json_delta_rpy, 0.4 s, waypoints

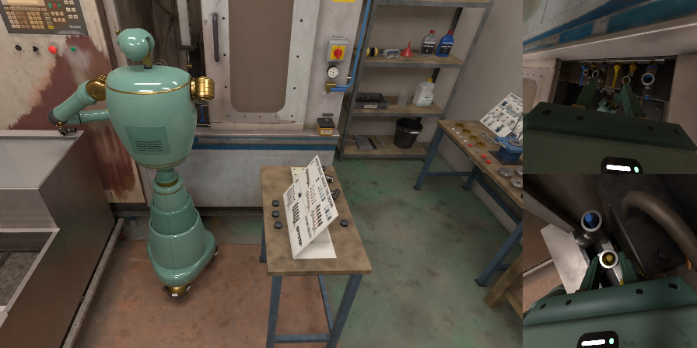R 547 117 1026, 13 53 -84, 97 -25 0, 32. L 350 161 1037, 66 -52 -55, 61 79 0, 44. Base. Camera -1440 -445 1991, 79 -5 -61, -4 -100 3

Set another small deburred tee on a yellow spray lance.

{"right": {"position": {"x": 0.8, "y": -0.8, "z": -10.0}, "rotation": {"roll": 0.1, "pitch": 0.0, "yaw": 0.0}, "grip": 0.00}, "left": {"position": {"x": -0.2, "y": -0.1, "z": 0.1}}, "base": {"forward": -0.1, "left": -0.1, "turn_left": 0.0}}
